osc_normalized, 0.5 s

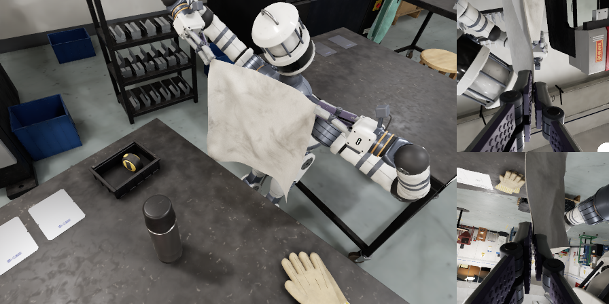R 314 -90 1243, -13 84 -52, -96 -24 -16, 2. L 188 279 1237, 26 -96 2, 95 26 15, 2. Camera 704 621 1683, -38 -56 -74, -85 53 4

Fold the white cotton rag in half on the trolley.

[-0.001, -0.001, 0.007, 0.000, 0.000, 0.000, 1.00, -0.005, 0.002, 0.006, 0.000, 0.010, -0.007, 1.00]
